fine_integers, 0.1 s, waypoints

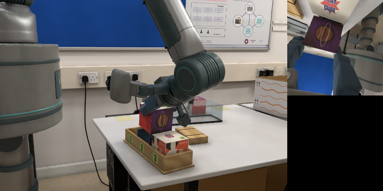R 401 -264 140, -16 85 -50, -98 -18 0, 79. Camera 184 -911 318, 30 93 -20, 95 -31 0
40061,-26353,14034,-17481,14552,10133,7932

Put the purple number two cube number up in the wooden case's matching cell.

40054,-26345,14077,-17548,14528,10090,5000
